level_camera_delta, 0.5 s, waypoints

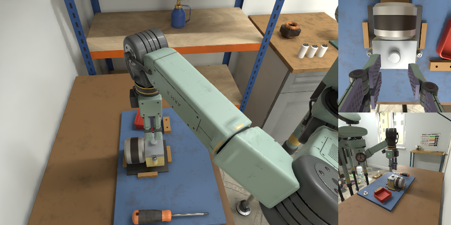R -46 470 382, 0 100 0, -10 0 99, 36. Camera 632, 0 73 69, 100 0 0

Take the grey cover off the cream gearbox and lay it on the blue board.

R500550500500501500500
